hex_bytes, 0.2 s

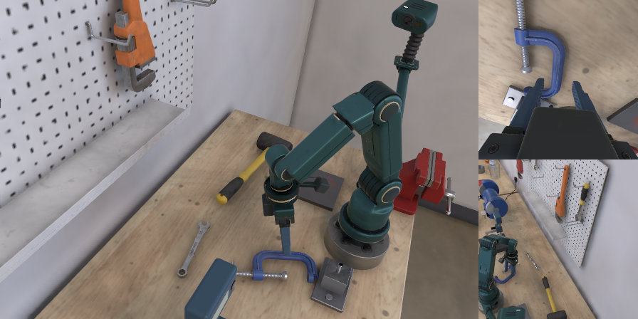R 165 672 561, 21 98 0, -1 0 100, 46. Camera 734, 6 63 78, 100 -9 0

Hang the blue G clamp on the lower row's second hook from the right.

82B7FF90B8027FE80C6DF
